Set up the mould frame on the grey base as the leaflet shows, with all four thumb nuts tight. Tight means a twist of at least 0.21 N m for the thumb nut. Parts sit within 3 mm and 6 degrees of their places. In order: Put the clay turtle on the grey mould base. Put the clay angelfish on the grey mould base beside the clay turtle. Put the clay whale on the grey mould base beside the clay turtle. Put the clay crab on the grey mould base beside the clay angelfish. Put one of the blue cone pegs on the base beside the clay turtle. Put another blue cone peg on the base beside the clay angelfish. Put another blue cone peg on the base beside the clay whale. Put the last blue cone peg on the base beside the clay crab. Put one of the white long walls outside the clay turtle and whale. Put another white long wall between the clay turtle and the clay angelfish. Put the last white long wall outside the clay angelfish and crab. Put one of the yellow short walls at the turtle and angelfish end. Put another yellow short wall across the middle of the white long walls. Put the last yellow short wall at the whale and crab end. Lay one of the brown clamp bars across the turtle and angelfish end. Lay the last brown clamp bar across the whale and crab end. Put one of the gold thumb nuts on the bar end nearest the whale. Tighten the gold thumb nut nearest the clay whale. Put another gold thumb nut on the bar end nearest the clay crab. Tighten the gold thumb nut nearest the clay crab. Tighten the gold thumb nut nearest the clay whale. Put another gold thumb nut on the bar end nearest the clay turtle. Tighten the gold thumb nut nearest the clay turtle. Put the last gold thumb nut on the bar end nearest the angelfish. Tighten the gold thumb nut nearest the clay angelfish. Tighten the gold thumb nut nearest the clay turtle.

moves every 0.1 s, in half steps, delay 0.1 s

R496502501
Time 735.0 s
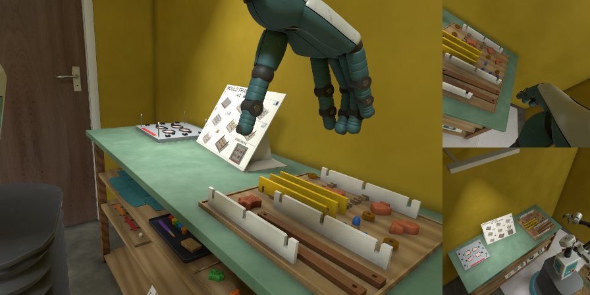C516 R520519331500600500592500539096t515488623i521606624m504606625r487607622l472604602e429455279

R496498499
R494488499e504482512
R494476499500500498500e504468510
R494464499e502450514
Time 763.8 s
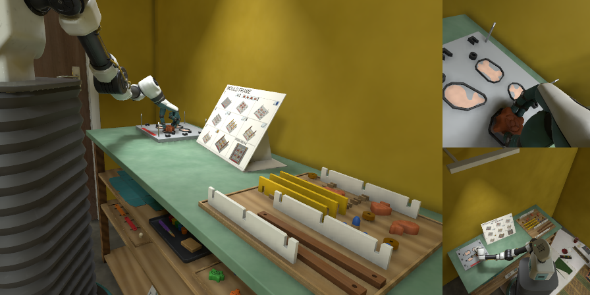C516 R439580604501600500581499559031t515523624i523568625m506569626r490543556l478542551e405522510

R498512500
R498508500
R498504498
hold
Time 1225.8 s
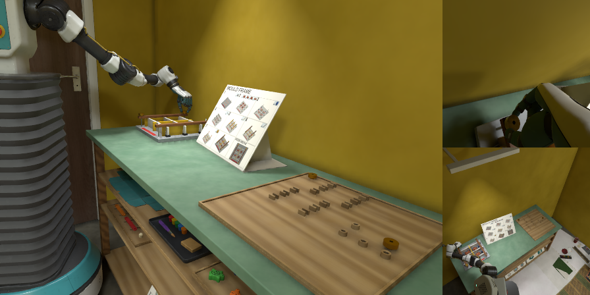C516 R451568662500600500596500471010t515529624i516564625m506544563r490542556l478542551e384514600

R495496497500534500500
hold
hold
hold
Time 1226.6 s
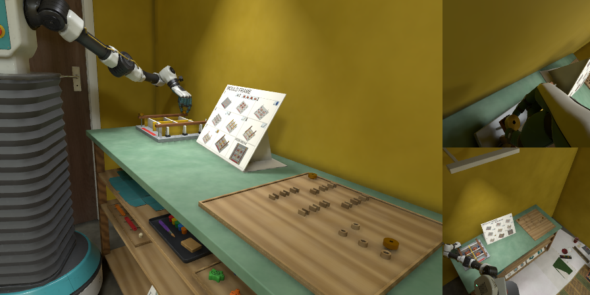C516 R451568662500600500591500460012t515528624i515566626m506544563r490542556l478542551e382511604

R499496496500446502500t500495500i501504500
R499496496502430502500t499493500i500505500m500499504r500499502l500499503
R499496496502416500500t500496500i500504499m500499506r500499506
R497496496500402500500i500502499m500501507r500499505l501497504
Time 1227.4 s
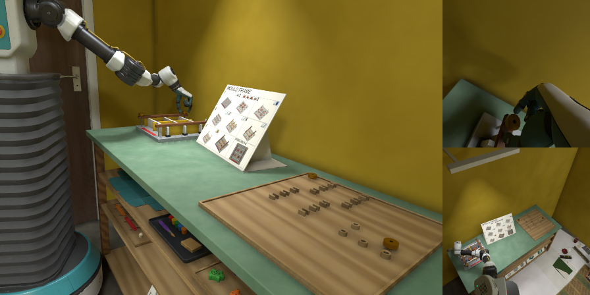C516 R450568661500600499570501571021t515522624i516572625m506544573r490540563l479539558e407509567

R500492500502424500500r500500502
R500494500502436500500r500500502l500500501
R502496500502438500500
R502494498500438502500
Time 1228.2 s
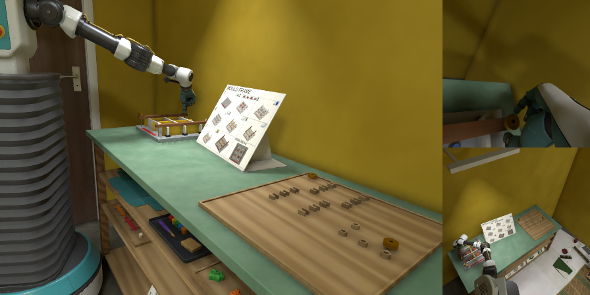C516 R451568662500600500489500599021t515522624i516572625m506544574r490540566l479539559e410500574

hold
hold
hold
R497496496
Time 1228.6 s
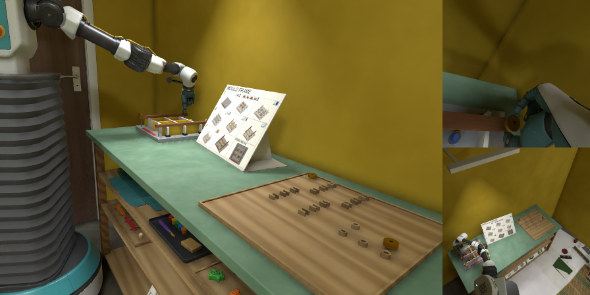C516 R451568662499600500483500599021t515522624i516572625m506544574r490540566l479539559e409500576

Rt500504500i500497500
R495496497500502498500
R495496497500504498500t500504500
R497496496502506500500t499504500i499497500
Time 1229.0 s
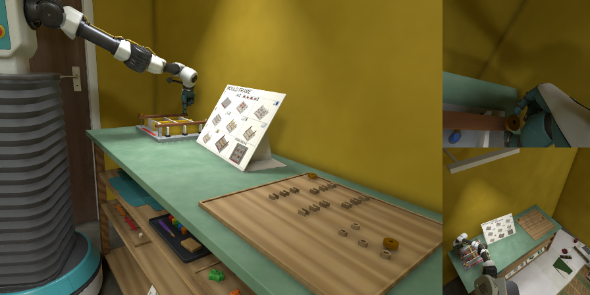C516 R451568662500600499484501599016t515525624i516570625m506544574r490540566l479539559e410500576

R497496496502508500500
R497496496500516500500t500501500i500497500
R497496496500528500500t500498500i500497500
R497496496500544500500t500502500i500499500
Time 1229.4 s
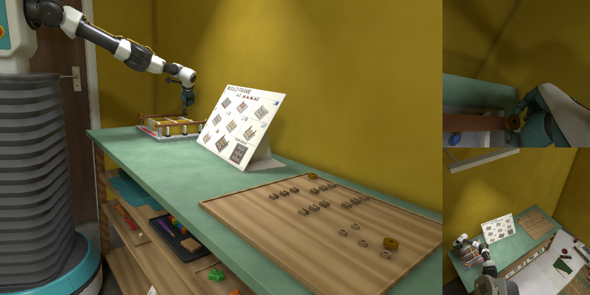C516 R451568662499600500496500600013t515527624i515567625m506544574r490540566l479539559e411500572

R497496496500554498500t502514496i502488497m500500498r500500499l500500499
R495496497500558500500t503526492i504477492m500500497r500500497l501500497
R496496499500560500500t503529489i504471489m500500497
R496494499500566500500i504472488m500500497r500500497l501501497
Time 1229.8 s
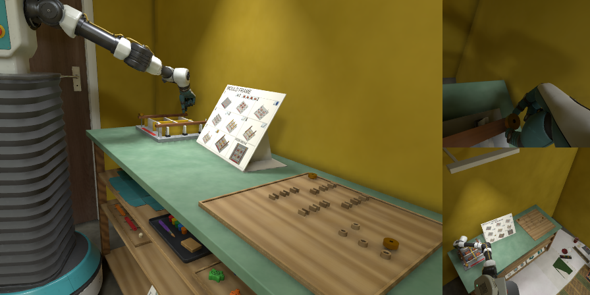C516 R451568661500600500528500596010t515530624i517567625m506544572r491540564l479539557e412501566

R496494499500570500500t504528489i504471488m500500497r500500497l500500497
R496496499502574500500i504471488m500500497l500500498
R498496498500588500500m500500497r499500497l500500498
R498496498500606500500
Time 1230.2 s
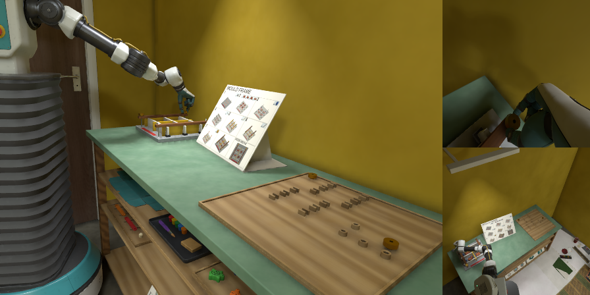C516 R451568661499600500570500572009t515530624i517566625m507544568r491540560l479539554e407510568

R498496500500616500500m500500497r500501497l500501498
R498496500500618498500t507529488m500500497r500501498l500501498
R498496500498598498500
R496496499498574498500t510530488m500501498r500501499l500501499
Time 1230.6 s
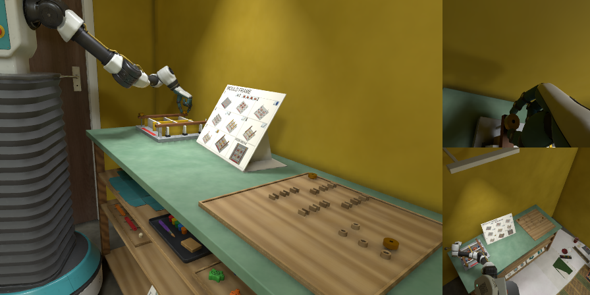C516 R451568661499600501600500502009t511530624i522564625m507544564r490541557l479540552e390518588

R498496498498556500500
R500496498500552500500t512530488r500501499l500501499
R500496498500548500500
R498496498500534500500t513530487r499501499
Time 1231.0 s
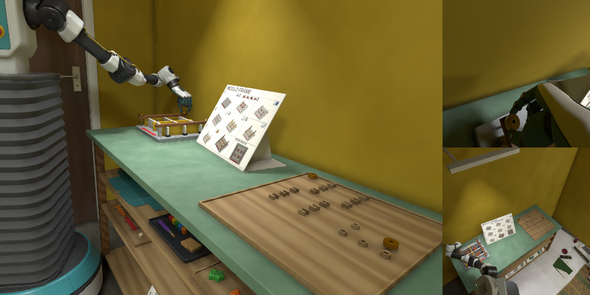C516 R451568661500600501593500463009t512530624i522564625m507545563r490542556l478542551e382511603

hold
hold
hold
R498496500500494500500t509525491i498477491
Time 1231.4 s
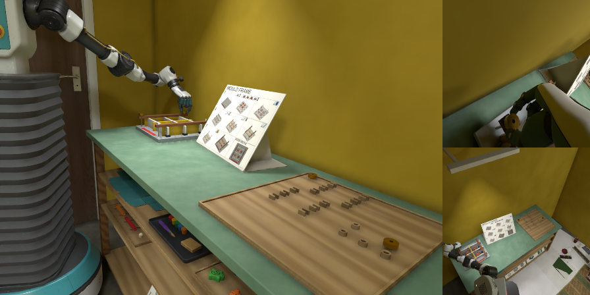C516 R450568661500600500588500453010t515529624i521564625m507545563r490542556l478542551e381508607

R498496500500490500500t503510498i499491498
R496496501500478500500t498499500i501500500
R496496501502464502500t498497500i504502500
R498496500502444502500t499496500i502503500
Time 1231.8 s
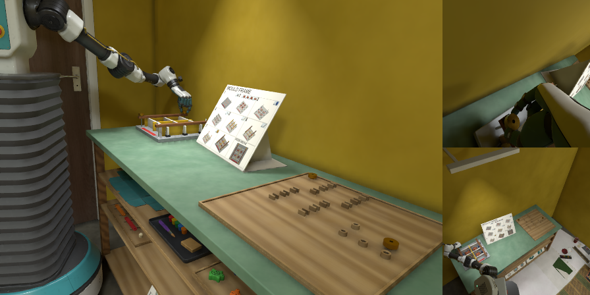C516 R450568662501600500592499462012t515528624i520567626m507545563r490542556l478542551e383513601

R498496498500428502500i501502500
R497496496500416500500t500496500m500500501r500500501l500500501
R497496496500406500500t500497500i497500500m500499505r500500503l500498504
R497496496500398500500i496501500m500498507r500499504l500499503
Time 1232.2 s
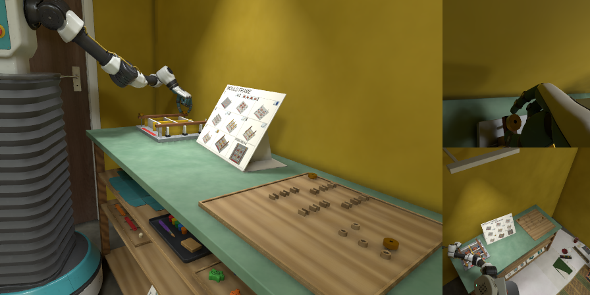C516 R450568662500600500598500519018t515523624i521569626m507544565r490542557l478541552e395518581

R497494496500392502500m500499507r500498507l501498505
R498494498500398502500i497502500m500500506r500500504l501500503
R498494498502410502500r500501503l500500503
R498496500502418502500i498501500r500500502l500500502
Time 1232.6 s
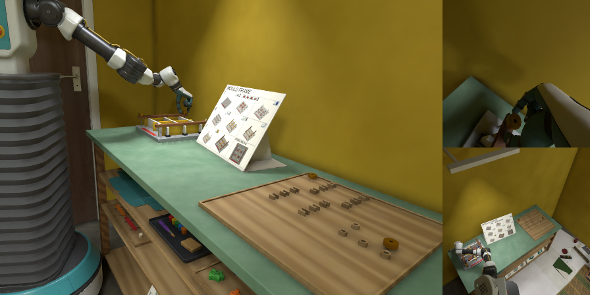C516 R450568662500600499569501572019t515522624i517571626m507543572r490541563l478540557e408508566

R500494500502424502500m500500501r500500502
R502494500502434500500l501500501
R502494498502438500500r500499501l501500501
R500494498500448500500
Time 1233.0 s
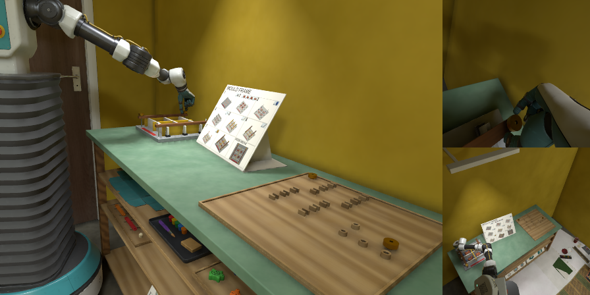C516 R450568662500600500526500597020t515522624i515571626m507543574r490541565l478540558e412501567

R498492500500468500500r500499501
hold
hold
R497496496500500500500
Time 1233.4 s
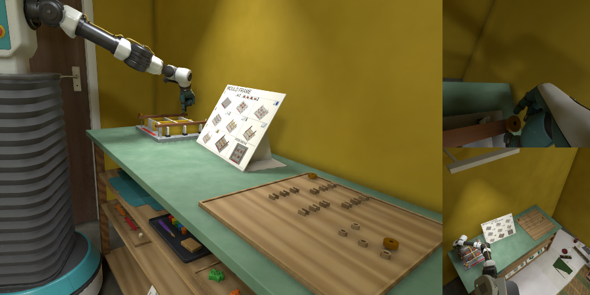C516 R450568662500600500507500600020t515522624i515571626m507543574r490540566l479540559e412500569

hold
hold
R497496496500502500500t501502500i500497500
R499496496500504500500t501505500i500494500
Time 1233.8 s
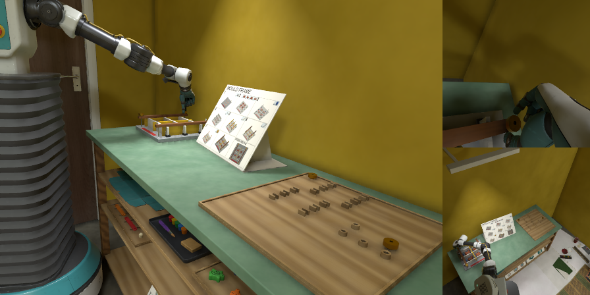C516 R450568662500600500507500600018t515523624i515570626m507543574r490540566l479540559e412500569

R499496496500504500500i500494500
R500494498500506500500t500504500i500494499
R497496496500516500500t500504500i500499499
R497496496500526500500t500504499i501493498
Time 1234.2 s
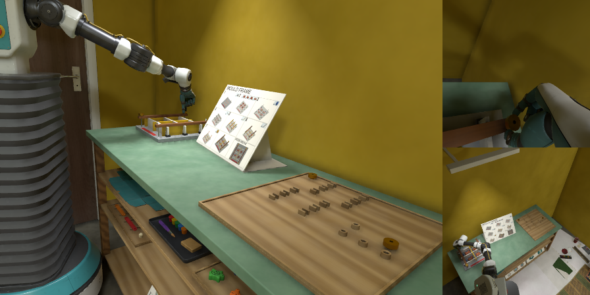C516 R451568662499600500513501599013t515527624i515567626m507543574r490540566l479540559e412500568

R497496496500540500500t501516496i502482495m500500498r500500498l500500498
R498496498500552498500t503525491i505471489m500500497r500500497
R495496497502560498500t503529489i505469487m500500497r500500497l501500497
R495496497500570500500m500500497r500500497
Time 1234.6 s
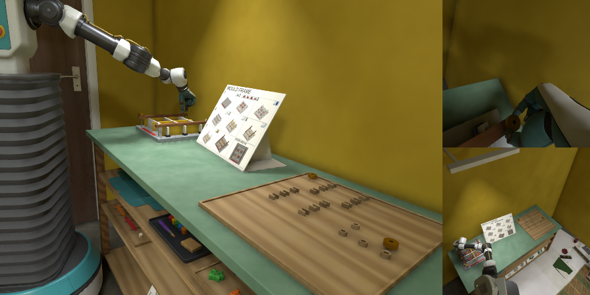C516 R451568662500600500544500590010t515529624i515565625m507543571r490540563l479540557e411503565

R497496496500582500500t504529489m500500497r500500497l501501498
R498496498500596500500i505469487m500500497r500500497l500500498
R497496496500604500500m500500497r500500497l500500498
R497496496500606500500
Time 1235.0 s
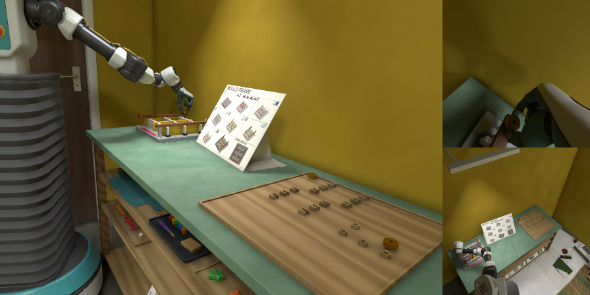C516 R451568662499600501592500539010t515529624i515564625m507543567r490540559l479540554e402514572

R497496496498608500500t504529488m500500497r500501497l500501498
R496496499498598498500
R496496499498578498500
R495496497498558498500i505471487m500501498r500501499l500501499
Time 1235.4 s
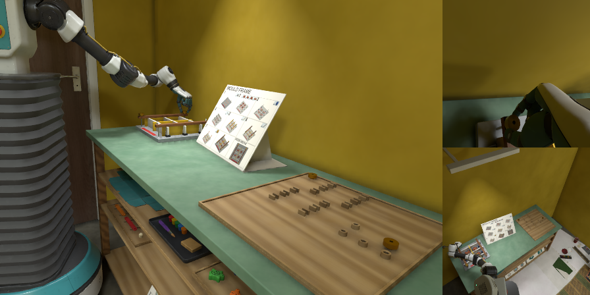C516 R451568662500600500599500483010t515529624i515564625m507543564r490541557l478541552e387517593

R497496496500550500500
R497496496500546500500
R496496499500532500500i503470487m500501499r500501499l500500499
hold
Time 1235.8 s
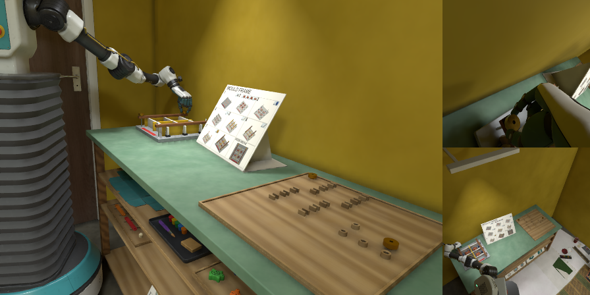C516 R451568662500600500589500454010t512529624i518564625m507545563r490542556l478542551e381508607

R495496497t508529489r499501499
hold
hold
R495496497500496500500t503518494i503481494
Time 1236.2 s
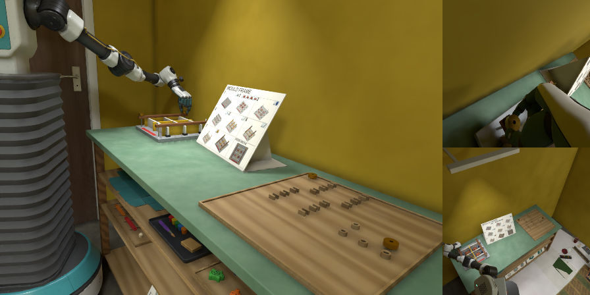C516 R451568662500600500589500454011t516529624i515564625m507545562r489543556l478542551e381508608

R495496497500490500500t499503499i500497499
R495496497500478500500t499498500i500502500
R495496497500464500500t499496500i500503500
R495496497500446502500t499493500i500505500m500499502r500499502l500499501
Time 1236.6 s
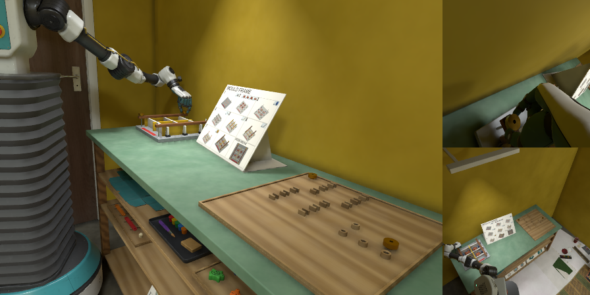C516 R450568662500600499595500470016t515526624i514569626m507545562r489542556l478542551e383513601

R497496496502428502500m500499506
R499494496502416500500t500497500m499500507r501499506l501498505
R499494496500402500500m499500506r500499504l501499504
R498494498500390500500m500500502l501498504
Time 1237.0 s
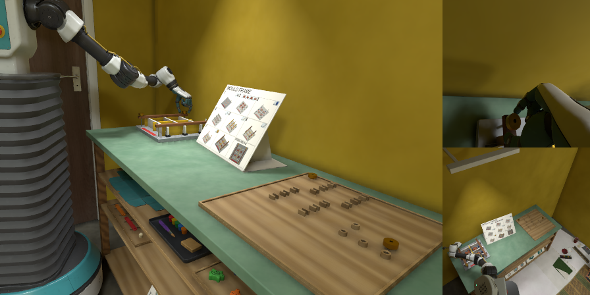C516 R450568662500600499595500530021t515522624i515572626m506544570r490541561l478540555e395518580

R498496498500384502500i500499500m500500502r500498503l501500504
R498494498502390502500m500500502
R500492500502410502500r500499503
R500492500502426500500m500500502l500500501
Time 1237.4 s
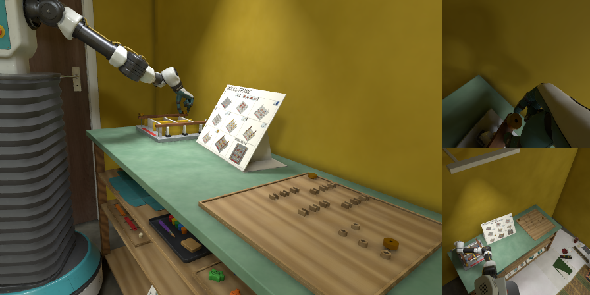C516 R450568661500600499559501581021t515522624i515572626m506544571r490539564l479539559e409506566

R500494500502436500500m500500502r500501501
R500496498500440500500m500500502r500501501l500500501
R500496498500442502500m500500502r500501501
R500494500500440502500
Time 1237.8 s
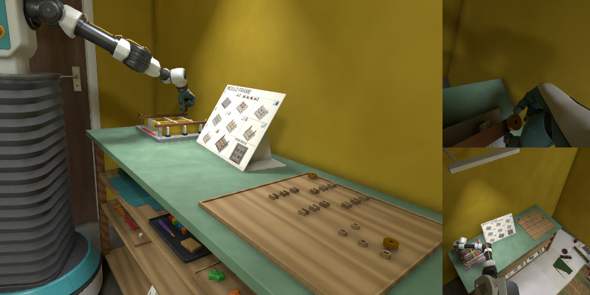C516 R450568662500600499515501599021t515522624i515572626m506544574r490540566l479539560e412501567

R500494498500440500500
R494494499502454500500
R494496499502476500500
R495496497
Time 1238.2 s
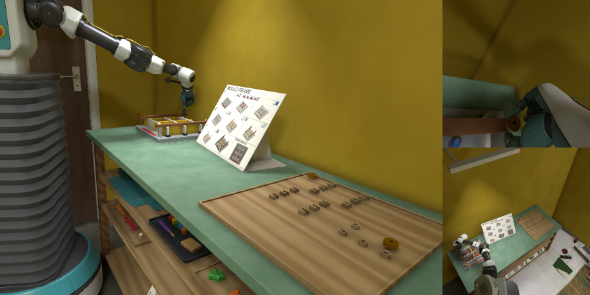C516 R450568662500600500489500599021t515522624i515572626m506544574r490540566l479539560e410500574

hold
hold
R499494496500506500500t500504501i500493500
R501494496500510500500
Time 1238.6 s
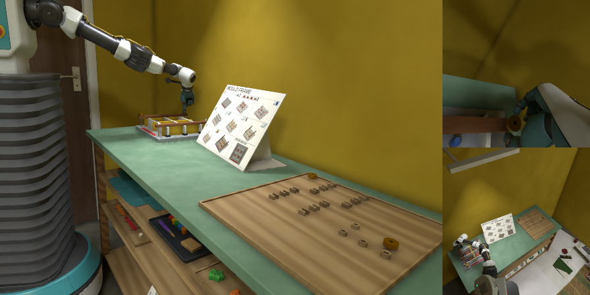C516 R450568662500600500490500600019t515522624i515570626m506544574r490540566l479539560e410500573

R499494494500510500500t500504500i500493499
Rt500505500i500497500
Rt500505500
Rt500505500
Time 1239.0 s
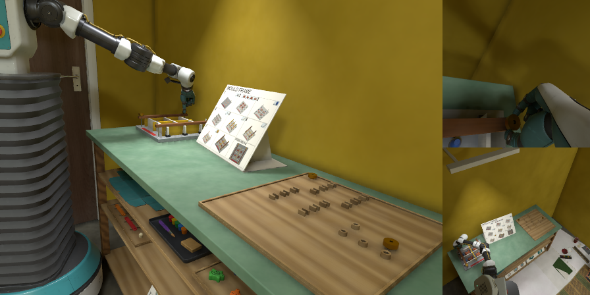C516 R451568661500600500495500600011t515529625i515567626m506544574r490540566l479539560e411500572

Rt501507498i502489497
Rt502520493i504475491m500500497r500500498l500500498
Rt504532486i507463483r500500497l501500497
Rt504535484i508461481m500500497r500500497
Rt504535484m500500497r500500497l501501497
Rm500500497r500500497
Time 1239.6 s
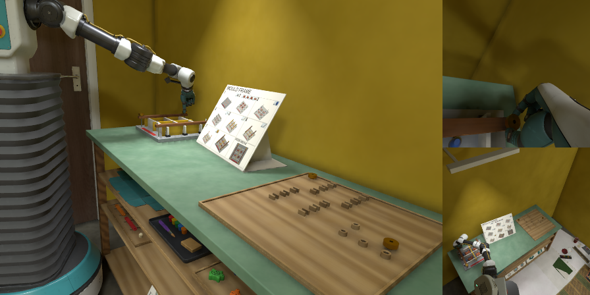C516 R451568661499600500495500600009t515530624i515565626m506544571r490540563l479540557e411500572

Rm500500497r500500497l500500498
R495494497m500500497r500500497l500500498
hold
Rm500500497r500501498l500501498
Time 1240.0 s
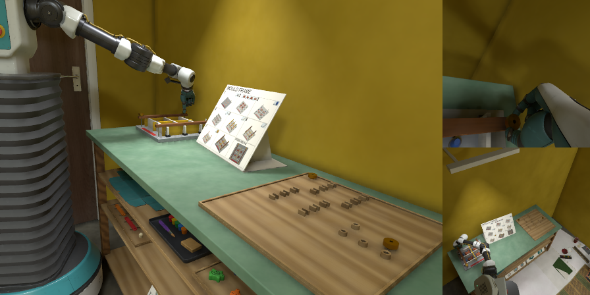C516 R451568661500600500495500600009t515530624i515565626m507544567r490540559l479540554e411500572

hold
Rm500500497r500501498l500501498
hold
R497494496498512498500
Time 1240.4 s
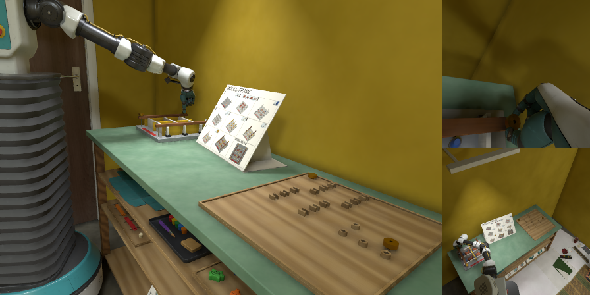C516 R451568661499600500495500600009t515530624i515565626m507544564r490541557l478541552e411500572

R497494496498534498500m500501499r499502499
R497494496500552500500
R495494497502558500500
R495494497500562500500
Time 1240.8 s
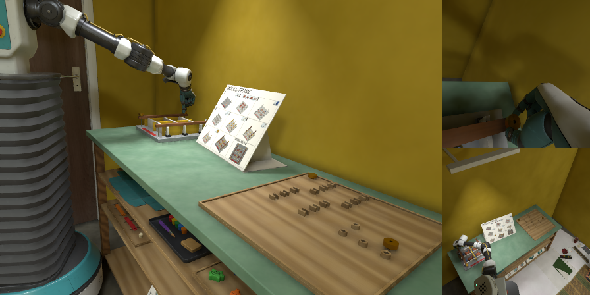C516 R451568661499600500519501598010t515530624i515565626m507545563r490543556l478542551e413500566

R495494497500566500500
R497494496500568500500
R497494496500574498500
R497494496500590498500
